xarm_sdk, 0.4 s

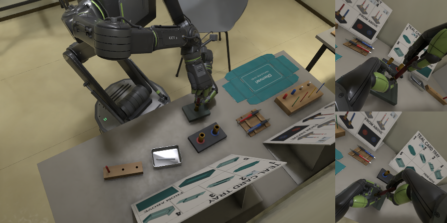R 484 -83 880, 0 0 -100, 92 -40 0, 4, tips 14 34 124, 23 54 125, 6 53 125, -10 43 56, -22 42 51. L 484 -73 806, 1 -95 -32, -100 -1 0, 0, tips 17 -37 124, 21 -56 126, 6 -45 64, -10 -42 57, -21 -41 51. Base. Camera 713 -633 1640, -31 45 -84, 80 60 3
right.set_servo_cartesian([484.0, -82.9, 880.1, -179.9, 0.2, 66.5])
right.set_gripper_position(37)
right.move_thumb(14.4, 34.1, 124.0)
right.move_index(23.4, 53.9, 124.9)
right.move_middle(6.2, 52.8, 124.9)
right.move_ring(-10.0, 43.0, 55.9)
right.move_little(-21.8, 42.0, 51.1)
left.set_servo_cartesian([483.6, -73.4, 805.9, -179.9, -71.5, -89.8])
left.set_gripper_position(0)
left.move_thumb(16.6, -36.7, 123.9)
left.move_index(21.4, -56.0, 125.8)
left.move_middle(6.4, -44.9, 63.7)
left.move_ring(-9.8, -41.8, 56.9)
left.move_little(-21.5, -40.7, 51.5)
base.move(0.0, 0.0, 0.0)

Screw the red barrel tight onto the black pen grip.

right.set_servo_cartesian([484.2, -82.5, 878.3, -179.7, 0.0, 58.6])
right.set_gripper_position(0)
right.move_thumb(15.0, 51.0, 118.0)
right.move_index(21.7, 46.6, 122.2)
right.move_middle(5.1, 45.2, 121.4)
right.move_ring(-10.4, 42.6, 55.9)
right.move_little(-21.3, 41.5, 51.4)
left.set_servo_cartesian([483.2, -74.8, 808.4, -179.1, -71.7, -90.6])
left.move_thumb(18.5, -57.1, 115.7)
left.move_index(20.1, -33.7, 115.2)
left.move_middle(6.3, -45.1, 63.6)
left.move_ring(-10.7, -43.2, 55.6)
left.move_little(-21.5, -41.7, 50.5)
